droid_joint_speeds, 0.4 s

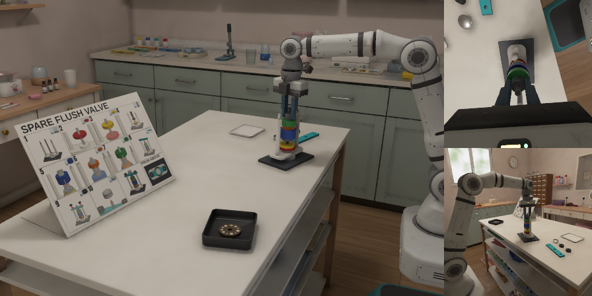R joints 1 16 80 0 84 -68, 575 -10 168, 0 0 -100, -92 39 0, 25. Torso joints 245. Base. Camera 261 1426 597, 34 -87 -35, -93 -36 0

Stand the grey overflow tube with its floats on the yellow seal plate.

[0.00, 0.00, 0.05, 0.00, -0.05, 0.00, 1.00, 0.000, 0.000, 0.000, 0.000]
